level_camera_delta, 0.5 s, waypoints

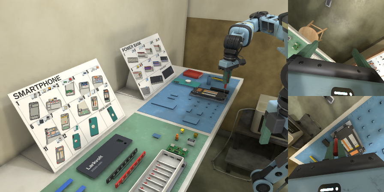R 436 498 1121, 0 100 0, -81 0 -59, 11. L 317 377 416, 0 100 0, 8 0 -100, 110. Base. Camera 1418, 0 46 89, 100 0 0

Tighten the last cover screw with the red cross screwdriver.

R501500499500383500492 L500500500500501500500 B500500500
